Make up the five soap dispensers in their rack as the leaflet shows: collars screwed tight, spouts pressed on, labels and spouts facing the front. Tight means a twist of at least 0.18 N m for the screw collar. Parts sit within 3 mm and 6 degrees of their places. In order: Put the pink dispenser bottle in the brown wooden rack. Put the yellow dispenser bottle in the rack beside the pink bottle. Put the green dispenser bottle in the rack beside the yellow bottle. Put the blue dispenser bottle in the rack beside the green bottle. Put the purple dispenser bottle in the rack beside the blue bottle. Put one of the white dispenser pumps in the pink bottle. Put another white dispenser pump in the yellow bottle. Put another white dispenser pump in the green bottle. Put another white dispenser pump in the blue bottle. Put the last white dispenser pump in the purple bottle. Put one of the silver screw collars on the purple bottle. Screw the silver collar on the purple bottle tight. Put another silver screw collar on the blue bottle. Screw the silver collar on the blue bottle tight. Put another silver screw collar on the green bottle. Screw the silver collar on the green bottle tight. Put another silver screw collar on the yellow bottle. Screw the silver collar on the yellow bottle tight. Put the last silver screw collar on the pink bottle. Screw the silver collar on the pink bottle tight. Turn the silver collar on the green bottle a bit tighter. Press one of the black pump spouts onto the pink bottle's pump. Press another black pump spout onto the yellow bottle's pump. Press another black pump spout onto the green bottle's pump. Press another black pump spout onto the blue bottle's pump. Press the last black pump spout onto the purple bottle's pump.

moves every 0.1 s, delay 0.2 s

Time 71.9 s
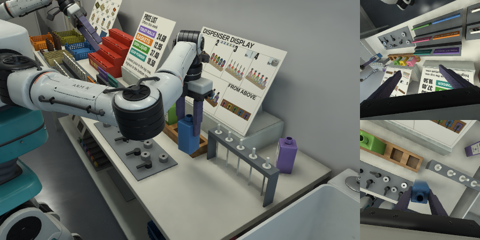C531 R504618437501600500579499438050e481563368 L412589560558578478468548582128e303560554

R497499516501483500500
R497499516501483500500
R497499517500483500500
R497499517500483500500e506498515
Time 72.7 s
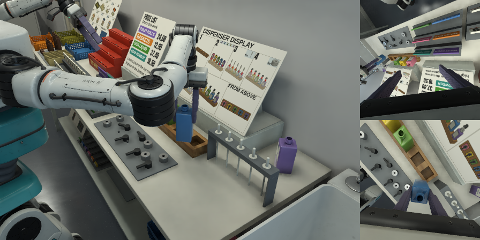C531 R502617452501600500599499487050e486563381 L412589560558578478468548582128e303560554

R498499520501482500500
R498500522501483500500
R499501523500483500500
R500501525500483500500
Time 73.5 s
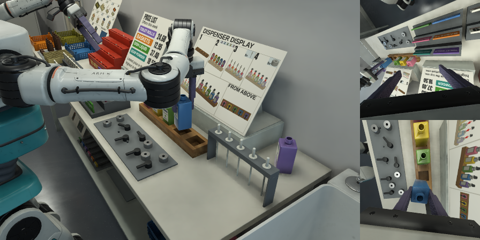C531 R501618472500600500592500540050e488563401 L412589560558578478467548582128e304560554

R500518510501493500500
R500516504500497500500
R500511501500499500500
R500505500
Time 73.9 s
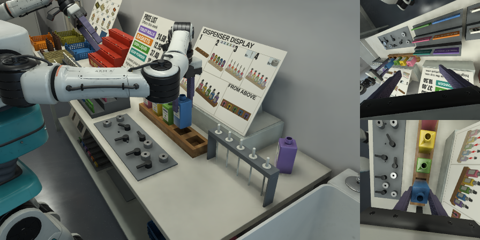C531 R501624479500600501584499554050e488566406 L412589560558578478468548582128e304560554

hold
hold
hold
R500500500
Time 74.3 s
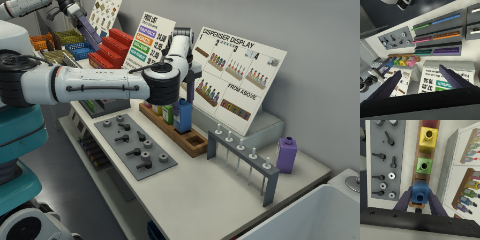C531 R501626479501600501584499555050e488566405 L412589560558578478468548582128e303560554

R500501501
R500503501
R500505500
R500505500
R500505500
R500505500
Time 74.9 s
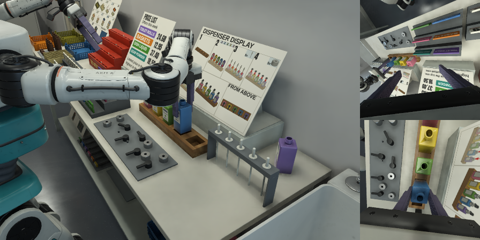C531 R501628479500600501584499555050e488567405 L412589560558578478468548582128e303560554

R500504500
R500504500
R500505500
R500505500
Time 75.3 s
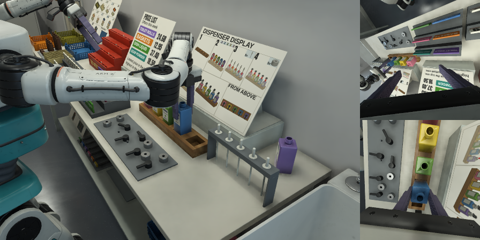C531 R501630479501600501584499555050e488568405 L412589560558578478468548582128e303560554

R500504500
R500504500
R500505500
R500505500
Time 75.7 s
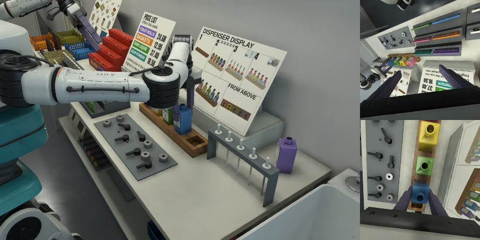C531 R501632479501600501584499555050e488569405 L412589560558578478468548582128e303560554

R500504500
R500504500
R500504500
R500503500
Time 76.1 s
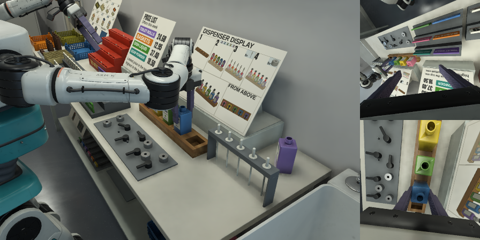C531 R501634479500600501584499555050e488569405 L412589560558578478468548582128e303560554

R500502500
hold
R500502500
hold
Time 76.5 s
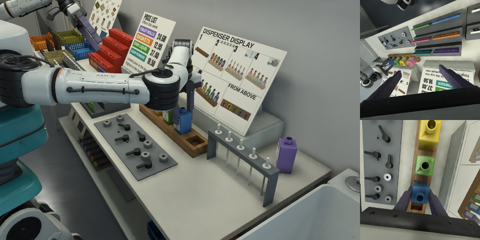C531 R501635479500600501584499555050e487570405 L412589560558578478468548582128e303560554

R500501500
R500502500
hold
hold
R500502500500500500520
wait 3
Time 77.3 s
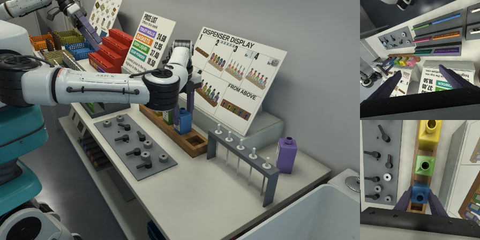C531 R501636479500600501584499555057e487570405 L412589560558578478468548582128e303560554

hold
hold
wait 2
R500493500
R499483500
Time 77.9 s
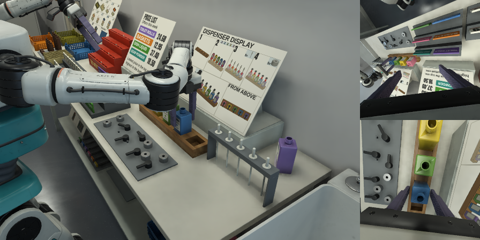C531 R501636479500600501584499555070e487570405 L412589560558578478468548582128e303560554

R499472500
R500464500
R502459500499499500500
R504458497499498500503
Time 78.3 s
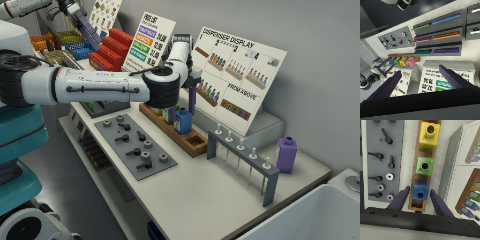C531 R501625479501600501584499555070e488566405 L412589560558578478468548582128e303560554

R510466488498493498500
R518477477497488496497
R522488472497485496500
R524494470497484495493
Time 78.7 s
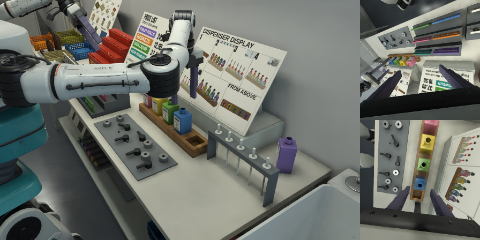C531 R505611475503600499579498561073e488560404 L412589560558578478468548582128e303560554

R524496470496484495500
R524496471496484495500
R524496472496484495500
R524496471496484495497
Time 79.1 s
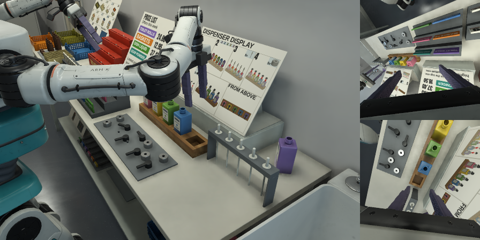C531 R515608462511599496562497579066e488559394 L412589560558578477468548582128e303560554

R524497471497484494500
R524497472497484494500
R527497472496484495500
R530498474497484495496
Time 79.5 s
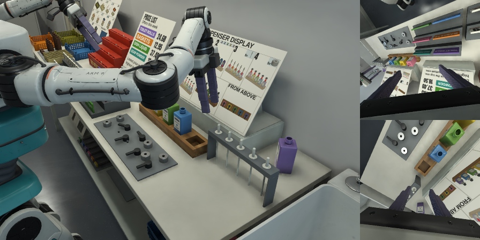C531 R526606450520598495539496592063e486559384 L412589560558578477468548582128e303560554

R533500476498484494500
R537502478498484493500
R540503482498485493500e496499489
R543504486499486494497
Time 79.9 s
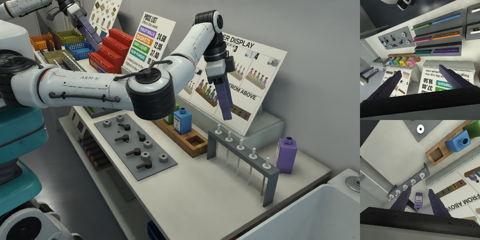C531 R542606437531595498512498599059e484560376 L412589560558578478468548582128e303560554

R544504490500487494500
R543506492500488493500
R543509496500489494500
R542513499500492495500
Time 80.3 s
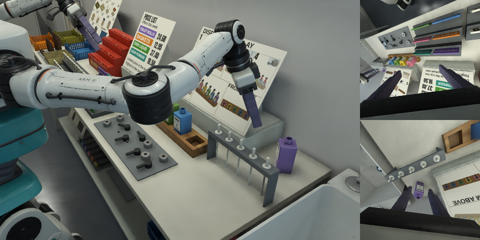C531 R559607432538593503494499600056e484560375 L412589560558578478467548582128e303560554

R536517504500496497500
R529519507500498498500
R521515507
R513509505
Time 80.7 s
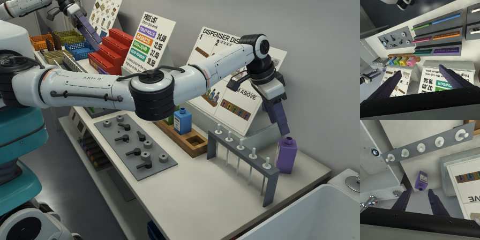C531 R576614432542591507483500599056e487562385 L412589560558578478467548582128e303560554

R506504504
hold
hold
hold
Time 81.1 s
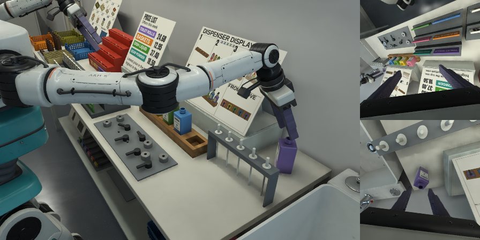C531 R581618434543590507483500599056e487563390 L412589560558578478467548582128e304560554

R501500500500500500497
R501502500
R501504501501500500507
R502506501501500500497
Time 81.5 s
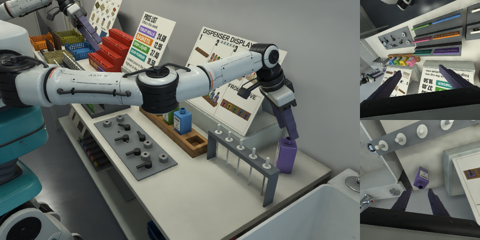C531 R581618434543590508483500599053e487563390 L412589560558578478468548582128e304560554

R502506500
R501505501
R502505501500501500504
R502505501
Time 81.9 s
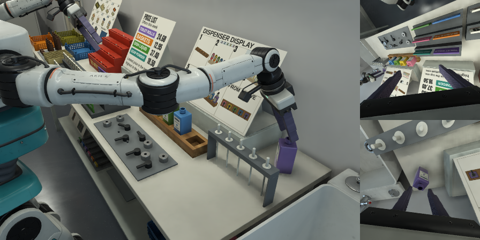C531 R582620434543590508483499599053e487564391 L412589560558578478468548582128e304560554

R502505500500500500500
R502505500500500500490
R502506500
R502506500
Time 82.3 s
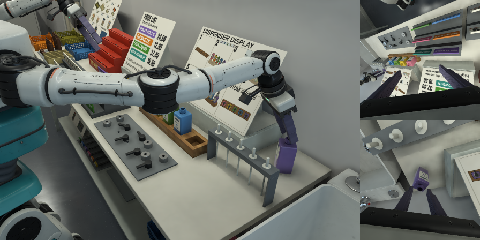C531 R583623434543590508484499599043e488565392 L412589560558578478468548582128e304560554

R502505500
R502504500
R502504501
R501503501
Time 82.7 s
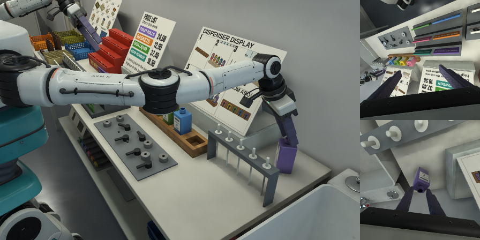C531 R583625434543590508484499599043e488566394 L412589560558578478468548582128e304560554

R500502500
hold
hold
R500500500500500500460
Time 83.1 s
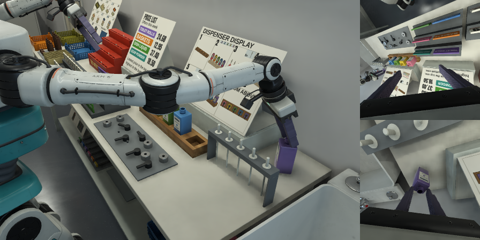C531 R584626434543590508484499599043e488566394 L412589560558578478468548582128e304560554

R500500500500500500460
R500500500500500500460
hold
R500500500500500500474
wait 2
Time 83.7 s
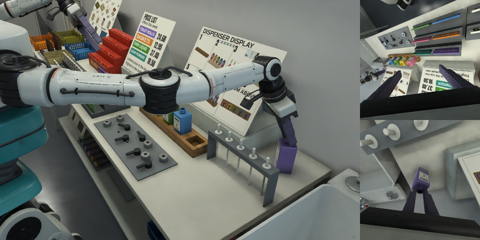C531 R584626434543590508484499599022e488566394 L412589560558578478468548582128e304560554

hold
R500495500
R499489500
R498482499
R498475499
R495471498
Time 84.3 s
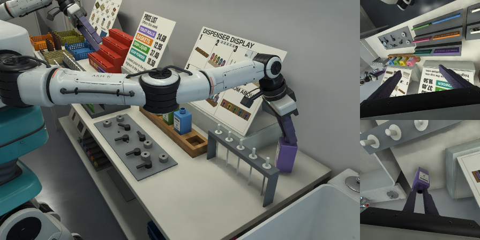C531 R583623434543590508484499599022e488564393 L412589560558578478468548582128e304560554

R492468497
R489467496
R488467496
R487467496
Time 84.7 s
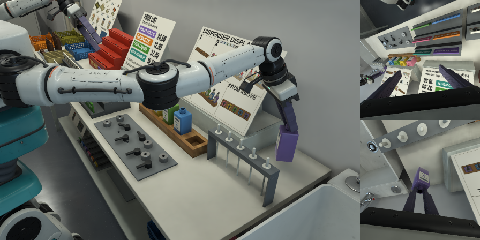C531 R580608433543590508484499599022e487559389 L412589560558578478468548582128e304560554

R487467495
R488467496
R487467497
R483470498500498501500
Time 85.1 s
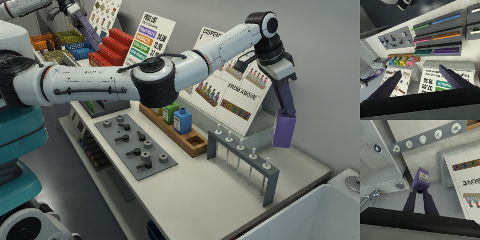C531 R575595431543590508484499599022e486555384 L412589560558578477468548582128e304560554

R479473499500495500500
R474481501500492500500
R469488504500489500500
R466495507500487501500
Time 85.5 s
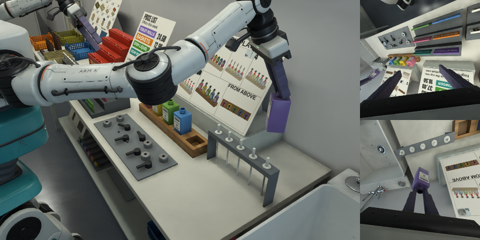C531 R565581431543590511477499597022e484553378 L412589560558578477468548582128e304560554

R465499507500487501500
R464501508500486501500
R464501509500486501500
R465501512500486501500
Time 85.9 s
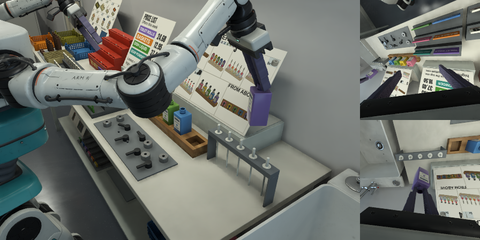C531 R549579434540590519458500591022e481555369 L412589560558578477468548582128e304560554

R466502515500486501500
R468502519500487501500
R470502522500488501500
R473503525500489501500e501496503
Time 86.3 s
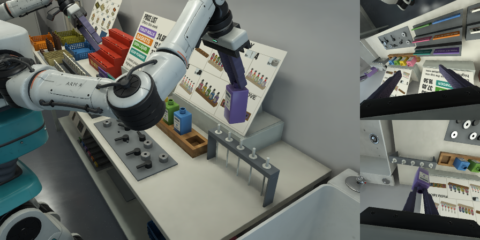C531 R534580440535590526440500580022e479557364 L412589560558578478468548582128e304560554

R475503527500490500500
R475502528500491500500
R476503528500491501500
R478507526501491501500
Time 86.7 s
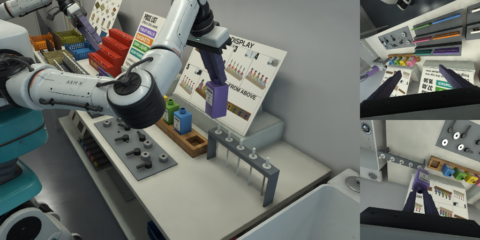C531 R524581450531590531430500571022e481556367 L412589560558578478468548582128e303560554

R479513524501492500500
R484521518500494500500
R490529511500496500500
R495533505
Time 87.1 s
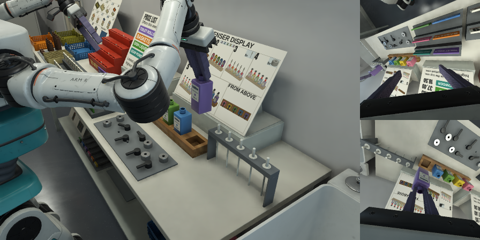C531 R514585461527590535422499562022e482556370 L412589560558578478468548582128e303560554

R498534501
R500535499
R500534499
R499530499
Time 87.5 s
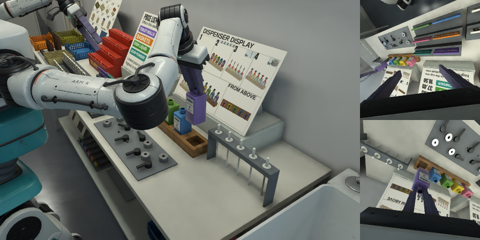C531 R512600463526590535420499560022e481560367 L412589560558578478468548582128e303560554

R500523500
R500516500
R500510500
R500505500
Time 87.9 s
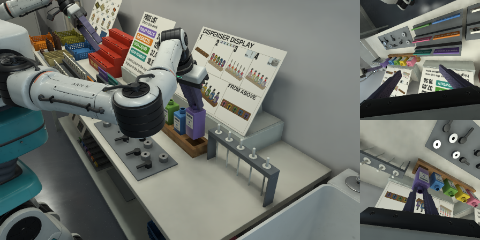C531 R512613463526590535420499560022e480562366 L412589560558578478468548582128e303560554

hold
hold
hold
hold
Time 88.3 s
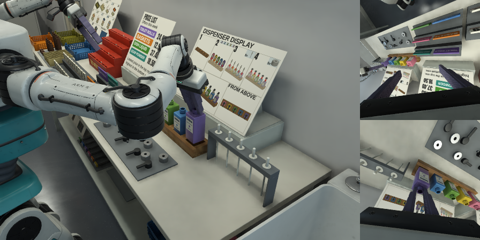C531 R512615463526590535420499560022e480562365 L412589560558578478468548582128e303560554

R501501502500499500500
R501502502
R500504501
R500505500
R500504500
R500504500
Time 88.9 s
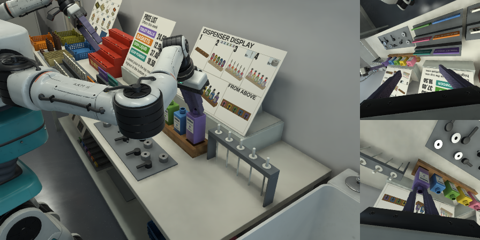C531 R513616464525590536420499559022e480562366 L412589560558578478468548582128e303560554

R500504500
R500504500
R499505500
R499505500
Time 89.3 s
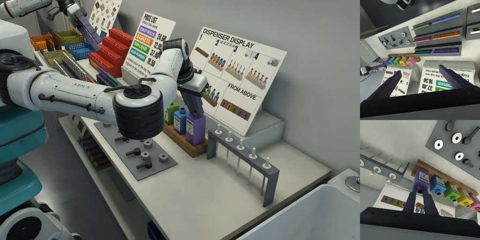C531 R513618464525590536420499559022e480563366 L412589560558578478468548582128e303560554

R500504500
R500504500
R500504500
R500504500
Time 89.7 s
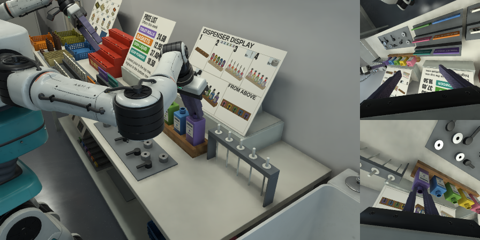C531 R513620464525590536420499559022e480563366 L412589560558578478468548582128e303560554

R500504500
R500504500
R500505500
R500504500
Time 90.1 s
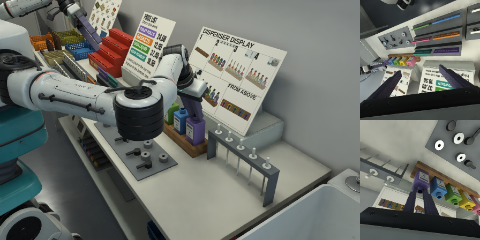C531 R513622464525590536420499559022e480563366 L412589560558578478468548582128e303560554

R500503500
R500502500
R500501500
R500501500
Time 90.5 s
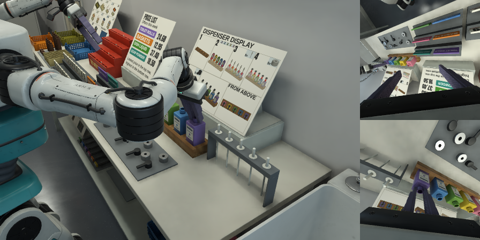C531 R513624464525590536420499559022e480564366 L412589560558578478468548582128e303560554

R500502499
hold
R500501500
hold
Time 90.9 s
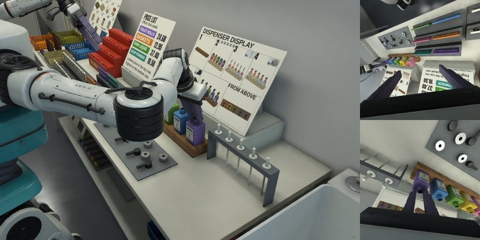C531 R513624463525590536420499559022e480564365 L412589560558578478468548582128e303560554

hold
R500501500500500500514
hold
hold
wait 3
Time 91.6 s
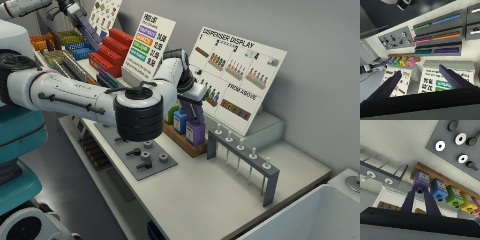C531 R513625463525590535420499559036e480564366 L412589560558578478468548582128e303560554

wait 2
R500495500
R500488500
R500481500
R502477498500502500500
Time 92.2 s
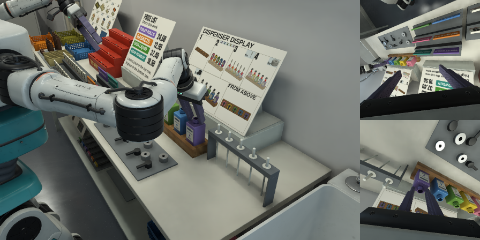C531 R513622463525590535420499559036e480564366 L412589560558578478468548582128e303560554

R505479494499507502500e501493502 Le500500499
R509484491499512503500e502493504 Le500500499
R511491489498515503500
R511497487498516503500
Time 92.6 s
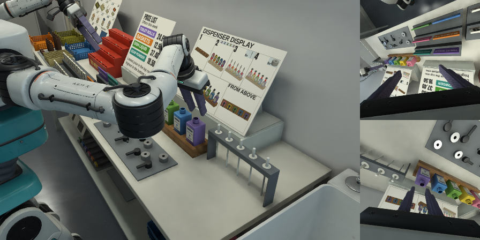C531 R515613461527591532426498567036e480561366 L412589560558578478468548582128e303560554

R511500487498515503500
R511500487498515503500
R511500488498515503500
R511500488498515503500
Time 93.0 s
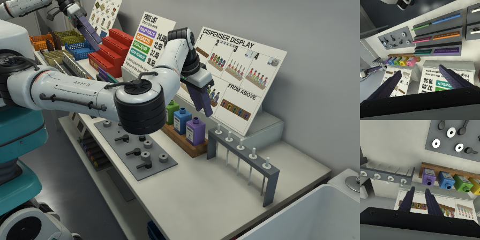C531 R520613455529593523444497583036e481561368 L412589560558578478468548582128e303560554

R511500488498515503500
R511500487498515503503
R511501487498515503500
R510501488498515503500
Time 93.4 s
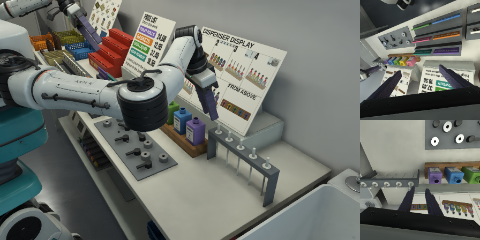C531 R525613450528595513465497594036e482561370 L412589560558578478468548582128e303560554

R509501489498514503500
R508502490498512502496
R505503494499508501500
R502504497500504501500
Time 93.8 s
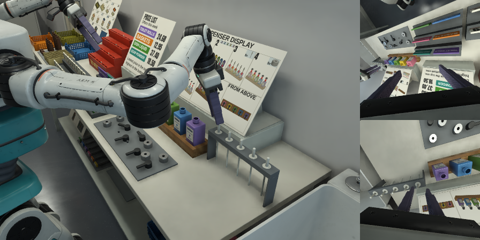C531 R529613445526597505486499599039e483560373 L412589560558578478468548582128e303560554

R501503498500502500506
hold
hold
hold
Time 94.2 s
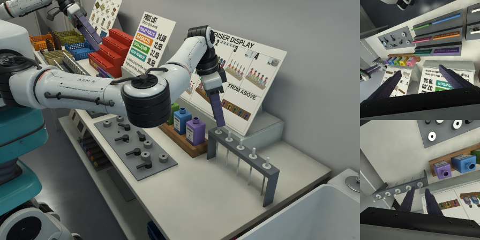C531 R530614444526597503490499600035e483561373 L412589560558578478468548582128e303560554

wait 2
R500502500500500500503
R500504500
R500505500500500500495
R501505500
R501506500
